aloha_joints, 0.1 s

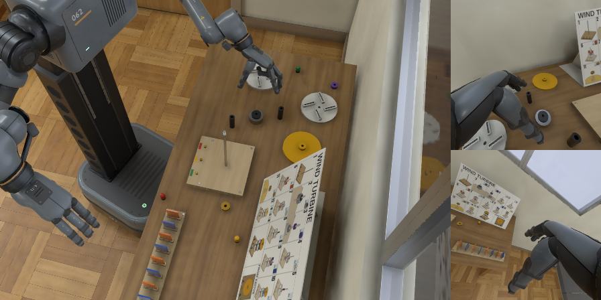R joints -5 52 41 135 66 -103 15, 411 -447 422, 0 0 -100, 100 0 0, 96, tips 17 -13 122, 29 106 123, 6 107 125, -18 107 121. L joints -21 43 -19 124 7 -44 73, 467 250 125, 21 -42 -88, -92 -40 -3, 96, tips 17 13 122, 29 -106 123, 6 -107 125, -13 -40 67. Torso joints 756. Base. Camera 904 -566 1337, -29 40 -87, 84 55 -2
[-0.365, 0.745, -0.336, 2.170, 0.131, -0.777, 1.268, 1.00, 0.017, 0.013, 0.122, 0.029, -0.106, 0.123, 0.006, -0.107, 0.125, -0.013, -0.040, 0.067, -0.091, 0.907, 0.713, 2.348, 1.149, -1.802, 0.259, 1.00, 0.017, -0.013, 0.122, 0.029, 0.106, 0.123, 0.006, 0.107, 0.125, -0.018, 0.107, 0.121, 0.756, 0.000, 0.000, 0.000]

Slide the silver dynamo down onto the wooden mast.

[-0.363, 0.725, -0.349, 2.134, 0.113, -0.748, 1.261, 0.94, 0.017, 0.005, 0.124, 0.028, -0.098, 0.124, 0.006, -0.098, 0.125, -0.013, -0.040, 0.068, -0.091, 0.907, 0.712, 2.347, 1.149, -1.802, 0.259, 1.00, 0.017, -0.013, 0.122, 0.029, 0.106, 0.124, 0.006, 0.107, 0.125, -0.018, 0.107, 0.121, 0.756, 0.000, 0.000, 0.000]
